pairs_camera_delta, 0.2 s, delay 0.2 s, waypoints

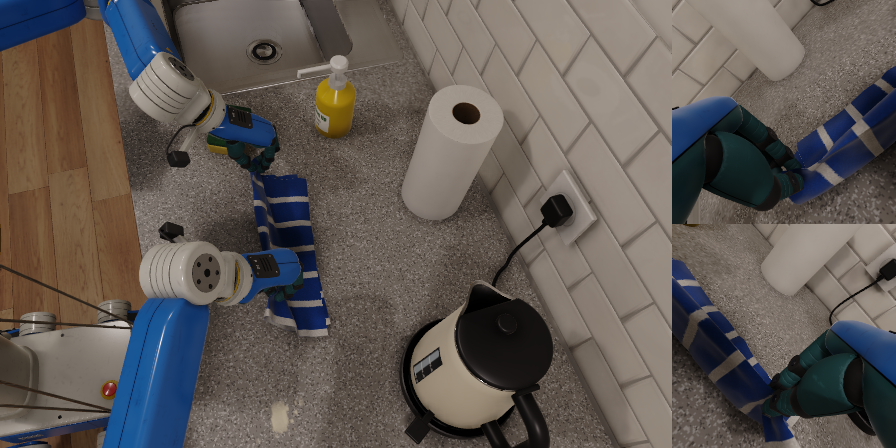R -91 97 793, -5 46 89, 91 -34 23, 0, tips 16 41 126, 23 52 126, 3 48 126. L -136 -99 900, -5 47 88, -97 18 -15, 0, tips 15 -41 123, 20 -55 126, 4 -52 123. Base. Camera 829, 7 -47 -88

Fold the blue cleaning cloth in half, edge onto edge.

R: position x=-39 y=+24 z=+28 rotation rx=-0.2 ry=+0.3 rz=+1.0 thumb thumb_x=+2 thumb_y=+29 thumb_z=-12 index index_x=-4 index_y=-20 index_z=-9 middle middle_x=+2 middle_y=-9 middle_z=-4 | L: position x=-39 y=+21 z=+23 rotation rx=-0.3 ry=-0.9 rz=+0.0 thumb thumb_x=+2 thumb_y=-18 thumb_z=-8 index index_x=-1 index_y=+16 index_z=-7 middle middle_x=+1 middle_y=+3 middle_z=-2 | base forward=+0 left=+0 turn_left=+0.0
